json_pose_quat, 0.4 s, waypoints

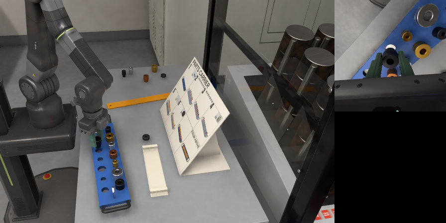R 283 -272 70, 0 1 -100, 61 79 1, 31. Base. Camera 370 -1166 824, 16 80 -58, 98 -18 2
{"arm": {"position": [0.283, -0.272, 0.070], "rotation": [0.002, -0.324, -0.946, -0.004], "gripper": 0.031}, "base": [0.000, 0.000, 0.000]}

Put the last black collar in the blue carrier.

{"arm": {"position": [0.284, -0.274, 0.058], "rotation": [0.002, -0.324, -0.946, -0.002], "gripper": 0.000}}
